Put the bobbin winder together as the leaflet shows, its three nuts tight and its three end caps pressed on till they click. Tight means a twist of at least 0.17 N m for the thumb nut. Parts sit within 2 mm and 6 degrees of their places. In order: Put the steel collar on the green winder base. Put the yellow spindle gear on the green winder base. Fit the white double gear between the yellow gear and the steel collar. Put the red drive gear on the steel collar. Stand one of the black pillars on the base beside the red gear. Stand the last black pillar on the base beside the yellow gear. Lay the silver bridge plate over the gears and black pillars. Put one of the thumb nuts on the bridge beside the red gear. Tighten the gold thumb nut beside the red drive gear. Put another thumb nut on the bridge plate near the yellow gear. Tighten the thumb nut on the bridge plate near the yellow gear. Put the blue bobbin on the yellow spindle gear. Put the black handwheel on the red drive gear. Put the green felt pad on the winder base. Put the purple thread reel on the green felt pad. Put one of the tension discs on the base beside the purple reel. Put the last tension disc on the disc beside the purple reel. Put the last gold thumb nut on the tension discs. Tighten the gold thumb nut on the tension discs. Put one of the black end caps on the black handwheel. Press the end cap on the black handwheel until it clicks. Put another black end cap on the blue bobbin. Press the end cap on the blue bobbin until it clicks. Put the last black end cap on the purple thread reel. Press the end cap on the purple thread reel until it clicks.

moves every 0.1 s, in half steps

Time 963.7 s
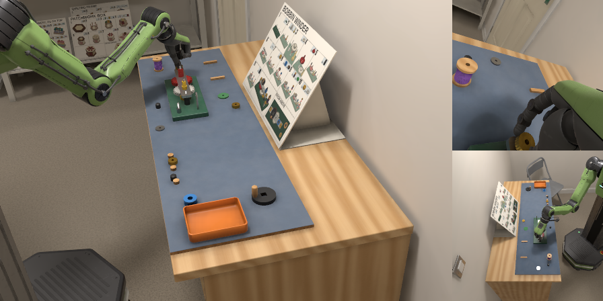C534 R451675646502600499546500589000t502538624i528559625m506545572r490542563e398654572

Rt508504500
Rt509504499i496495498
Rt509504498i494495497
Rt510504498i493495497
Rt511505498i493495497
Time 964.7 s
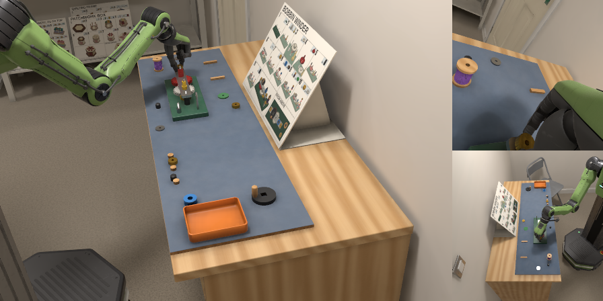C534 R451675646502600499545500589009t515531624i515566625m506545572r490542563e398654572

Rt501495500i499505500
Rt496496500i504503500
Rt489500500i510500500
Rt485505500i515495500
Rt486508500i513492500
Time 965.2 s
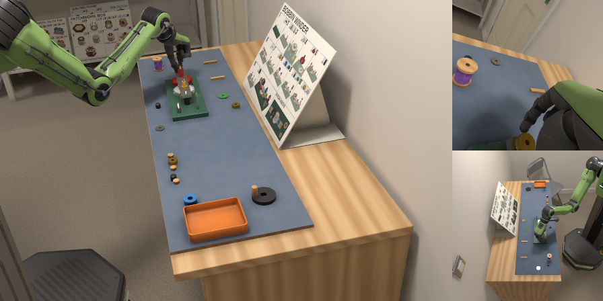C534 R451675646502600499545500589014t506528625i525568626m506545572r490542563e398654572

Rt494509500i506492499
Rt502510499i498491498
Rt508511499i494490498
Rt509506499
Ri496495498
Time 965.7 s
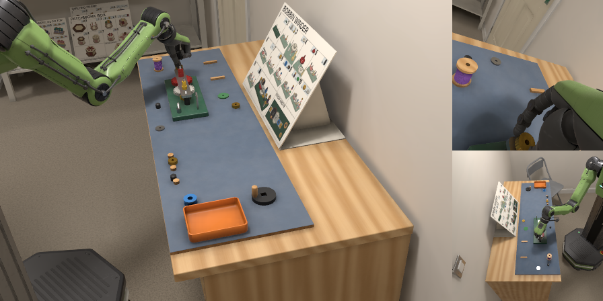C534 R451675646502600499546500589000t502537625i529559625m506545572r490542563e398654572

Rt508505499i495495498
Rt509505499i495496498
Rt510505498i494496497
Rt512505498i494495497
Rt512506498i494494498
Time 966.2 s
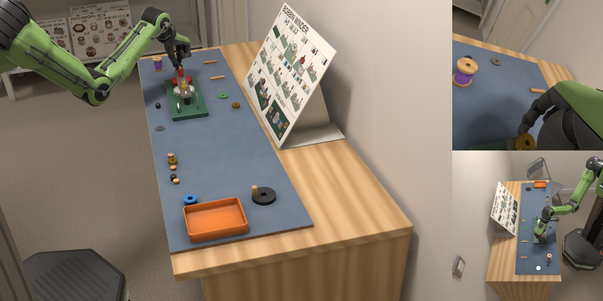C534 R451675646502600499545500589005t507533624i523563625m506545572r490542563e398654572

Rt511508498i494493498
R501498497t509509497
Rt504499500i496501500
Rt501497500i498503500
Rt500494500i499504500
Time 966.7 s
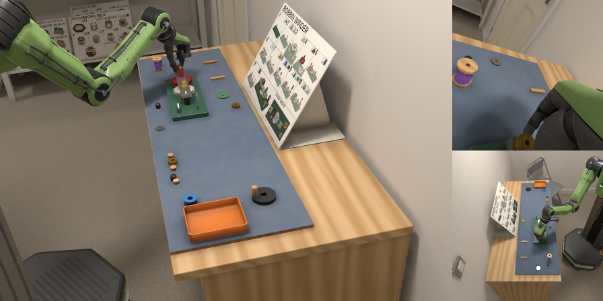C534 R451675646502600499545500589011t516530625i515568626m506545572r490542563e398654572

Rt498496500i502503500
Rt492498500i507501500
Rt486503500i513497500
Rt485508500i514493500
R498500501t490509499i509492499
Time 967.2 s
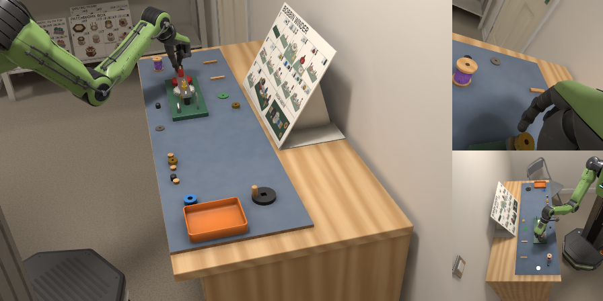C534 R451675646502600499546500589011t502529625i528567626m506545572r490542563e398654572

Rt499509499i501491499
Rt506510499i495490498
Rt509510499i494490497
Rt509505500i496495498
R501500502
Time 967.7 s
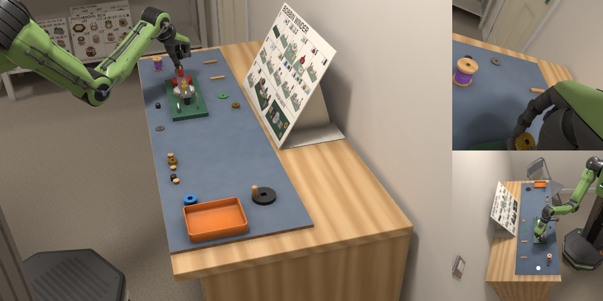C534 R451675646502600499545500589000t502537624i528558625m506545572r490542563e398654572

Rt509505499i495496498
Rt510505498i495496498
Rt511506498i494496498
Rt511507498i493495498
Rt511508497i494494497
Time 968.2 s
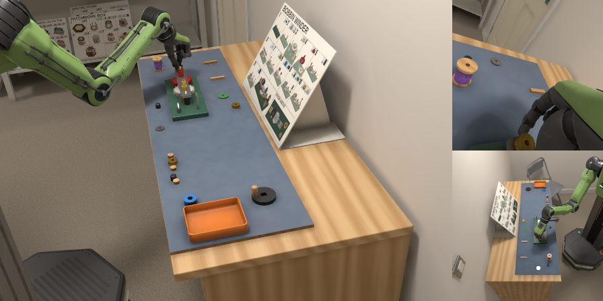C534 R451675646502600499545500589006t509533625i522563625m506545572r490542563e398654572

Rt509509497i495493497
Rt507509497i497492498
Rt503498500i498502500
Rt502495500i499505500
Rt500495500i500505500
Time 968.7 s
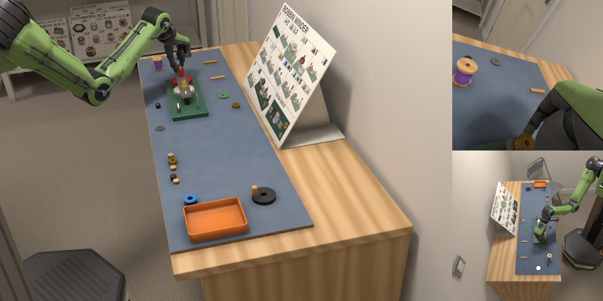C534 R451675646502600499545500589011t516530624i515567625m506545572r490542563e398654572

Rt495497500i505503500
Rt488501500i511499500
Rt484506500i514494500
Rt487508500i512493500
R501500497t495509500i504492500
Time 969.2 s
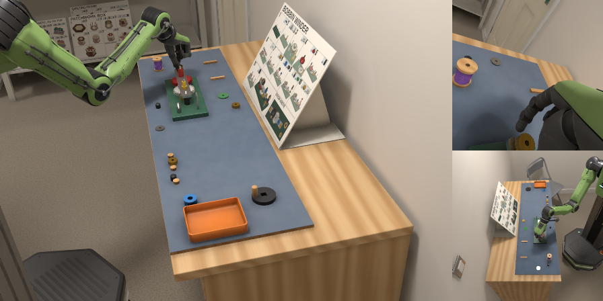C534 R451675646502600499545500589009t500531625i530565625m506545572r490542563e398654572

Rt504510499i498491499
Rt509511499i494490498
Rt509505499
R499500503i496494498
Rt508503500i495495498
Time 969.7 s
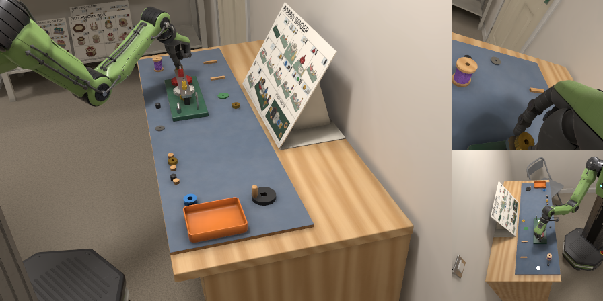C534 R451675646502600499546500589000t503538624i528559625m506545572r490542563e398654572

Rt509504499i494496498
Rt511505498i494496497
Rt512505498i494495497
Rt512507498i494494498
Rt511508498i495493498
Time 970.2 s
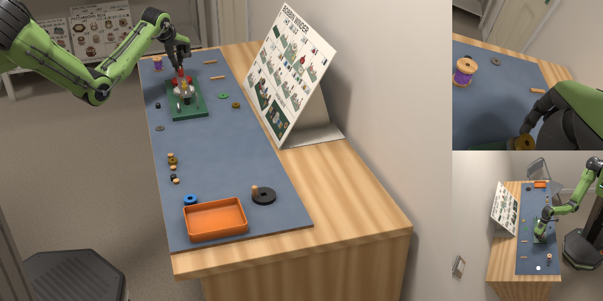C534 R451675646502600499545500589007t509532624i520564625m506545572r490542563e398654572

Rt509509497i496492498
Rt504499500i497501500
Rt502496500i498504500
Rt501495500i499505500
Rt498496500i503504500
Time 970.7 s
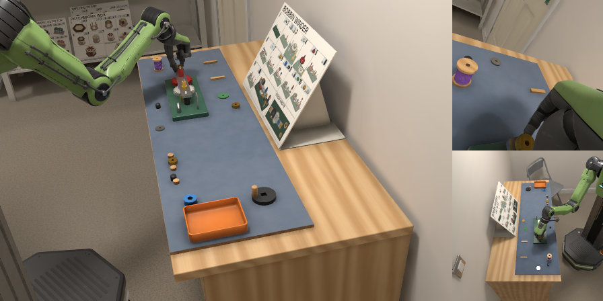C534 R451675646502600499545500589013t516528625i515569625m506545572r490542563e398654572

Rt491499500i509500500
R501500497t486504500i514496500
Rt485508500i513492500
Rt492509499i507492499
Rt501509499i500492498
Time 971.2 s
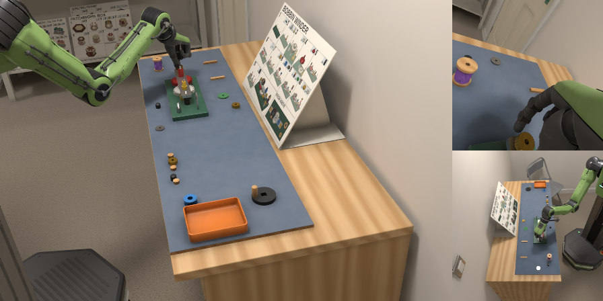C534 R451675646502600499546500589006t499533625i531563625m506545572r490542563e398654572

Rt507510499i495491498
R499500503t508509499i494491498
Rt508505500i496494499
R500500500i496495498
Rt509504499i495495498
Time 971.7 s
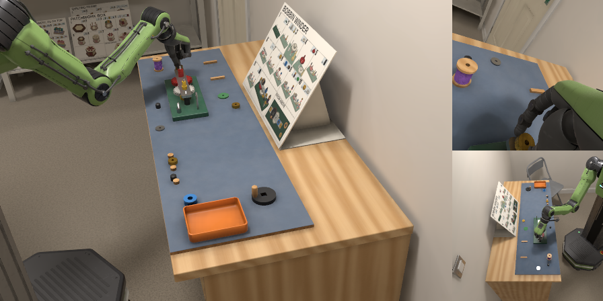C534 R451675646502600499546500589000t503537625i528560625m506545572r490542563e398654572

Rt510504498i494495497
Rt511505498i494495497
Rt512506498i494494498
Rt511507498i494493498
Rt510508497
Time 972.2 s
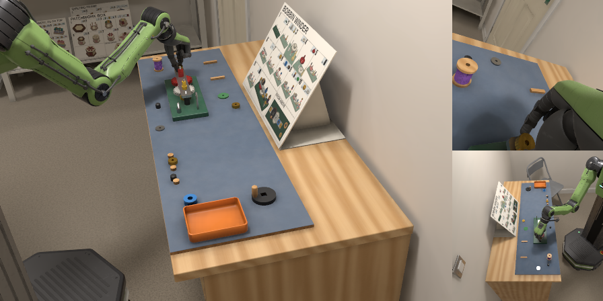C534 R451675646502600499545500589007t511532625i519565625m506545572r490542563e398654572

Ri498491497
Rt503497500i498502500
Rt501494500i498505500
Rt499495500i500505500
Rt493497500i506502500
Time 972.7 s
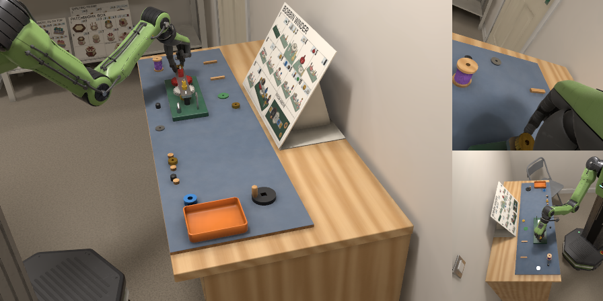C534 R451675646502600499545500589015t516527624i515570625m506545572r490542563e398654572

Rt487502500i512497500
Rt485507500i515493500
Rt489509500i510492499
Rt498509500i503492499
Rt505510499i496491498
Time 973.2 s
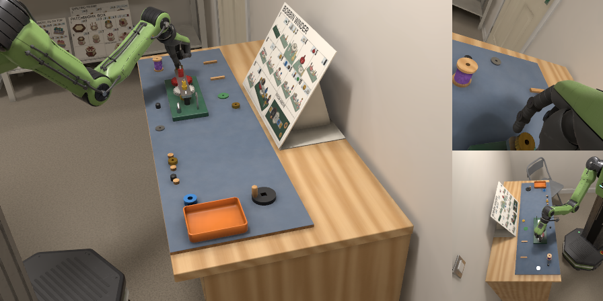C534 R451675646502600499546500589003t499535625i531562625m506545572r490542563e398654572

Rt509510499i494490498
Rt508505500i495494499
Rt508504499
Rt508504499i495495498
Rt510504498i495495497
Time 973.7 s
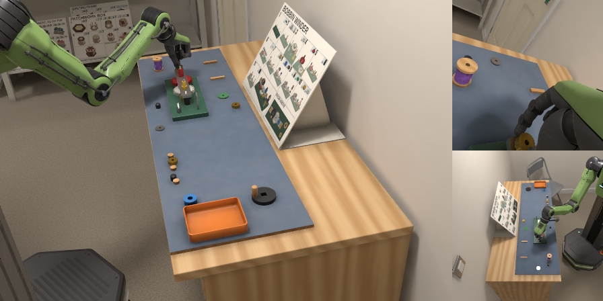C534 R451675646502600499546500589001t503536624i527560625m506545572r490542563e398654572

Rt511505498i494495497
Rt511506498i493495497
Rt510507498i493493498
Rt509509497i495492497
Ri497491497
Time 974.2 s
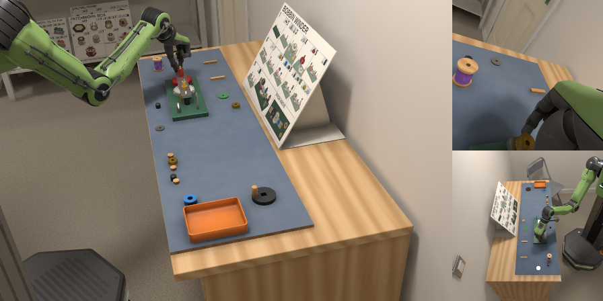C534 R451675646502600499545500589008t514532625i517565625m506545572r490542563e398654572

Rt502498500i497501500
Rt500495500i498504500
Rt499495500i499505500
Rt496496500i504503500
Rt489500500i510499500
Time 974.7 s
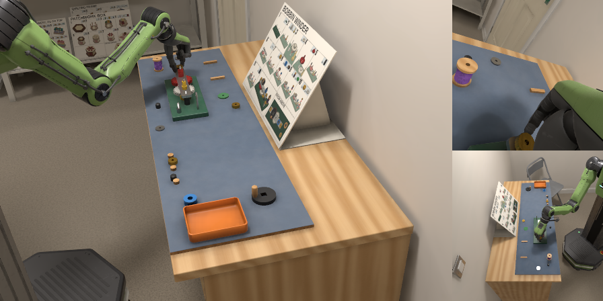C534 R451675646502600499546500589015t515527624i516570625m506545572r490542563e398654572

Rt485505500i515495500
Rt486508500i513492500
Rt494509500i506492500
Rt502510499i498491498
Rt508511499i494490498
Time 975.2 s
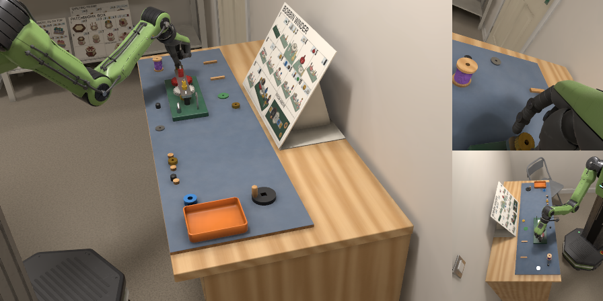C534 R451675646502600499546500589001t500536625i531560625m506545572r490542563e398654572

Rt510506500i495493498
hold
Rt509504499i496496498
Rt509505499i495496498
Rt510505498i494496498
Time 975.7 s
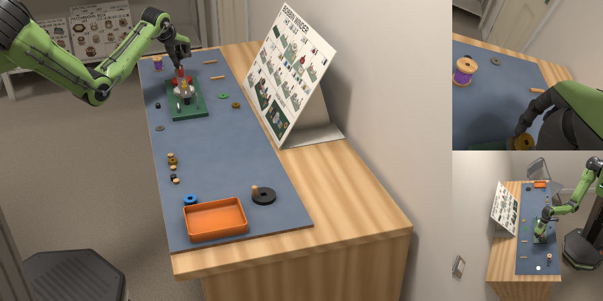C534 R451675646502600499546500589002t504536625i527560625m506545572r490542563e398654572

Rt511505498i494495498
Rt511506497i494494497
Rt510508497i494493497
Rt509509497i495492497
Rt504499500i496501500
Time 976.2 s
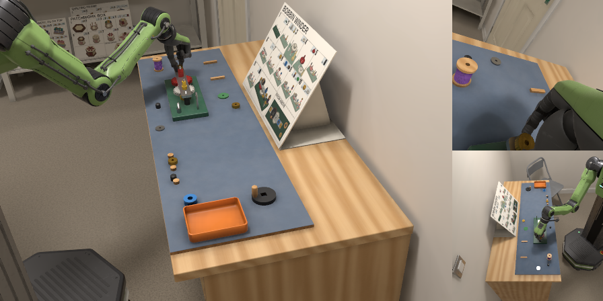C534 R451675646502600499545500589008t514532624i516565625m506545572r490542563e398654572

Rt503496500i498503500
Rt502494500i499505500
R500500500t499496500i502504500
R502500499t492499500i508501500
Rt486504500i513497500
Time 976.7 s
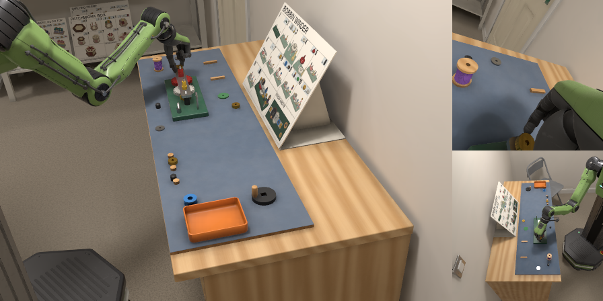C534 R451675646502600499546500589016t514527624i518570625m506545572r490542563e398654572

Rt485507500i514493500
Rt490508500i509492500
Rt499509500i502492499
Rt506510499i495490498
Rt509510499i494490498
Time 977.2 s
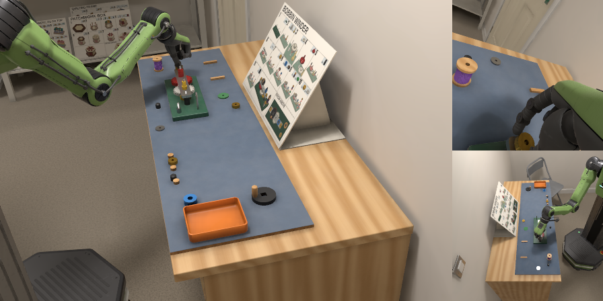C534 R451675646502600499546500589000t501538625i530559624m506545572r490542563e398654572

R498500501t508505500i495494499
Rt508504499i496495498
Rt509504499i495496498
Rt510504498i495496497
R500500500t511505498i494495497
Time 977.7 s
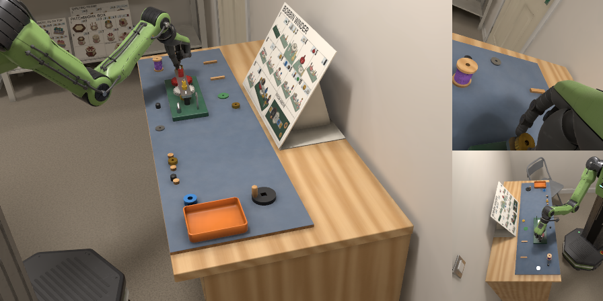C534 R451675646502600499545500589003t504535624i525561625m506545572r490542563e398654572

Rt512506498i494495498
Rt512507498i494494498
Ri495493498
Rt508509497
Rt503498500i497502500
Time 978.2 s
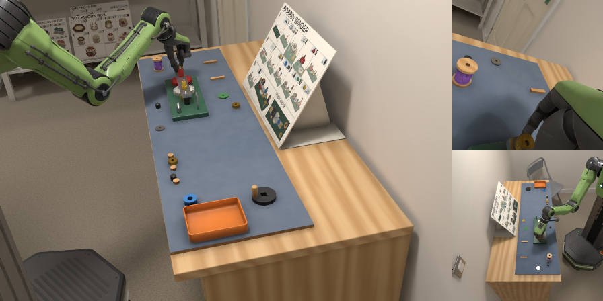C534 R451675646502600499545500589008t514532625i516565625m506545572r490542563e398654572

Rt502495500i498505500
Rt501495500i500505500
Rt495497500i505503500
Rt488501500i511499500
Rt484506500i514494500
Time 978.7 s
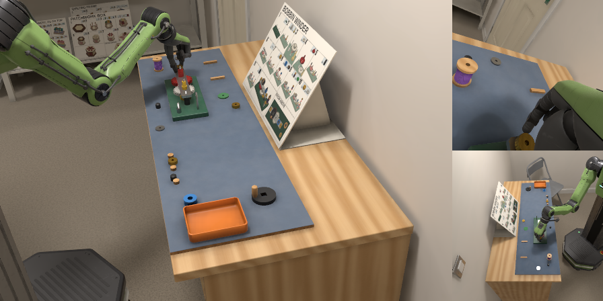C534 R451675646502600499545500589015t510527625i521570625m506545572r490542563e398654572

Rt487508500i512492500
Rt496509499i505492499
Rt504510499i497491498
Rt509510499i494490498
Rt509505500
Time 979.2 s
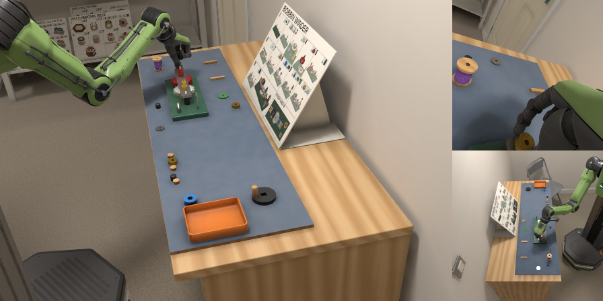C534 R451675646502600499546500589000t501538624i529559625m506545572r490542563e398654572

Ri496495499
Rt508504499i495495498
Rt509504499i494495498
Rt511505498i494495497
Rt512506498i494495497
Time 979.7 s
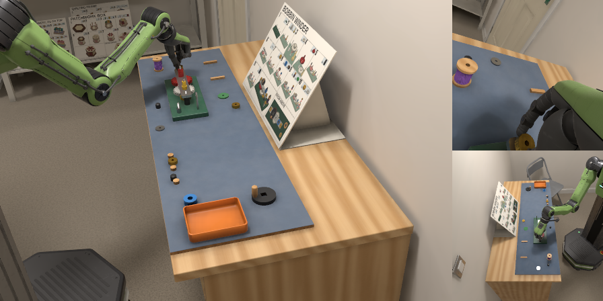C534 R451675646502600499545500589004t505534624i524562625m506545572r490542563e398654572

Rt512507497i494494497
Rt511508497i495493497
R501500497t509509497i496491497
Rt503499500i497501500
Rt501496500i498503500
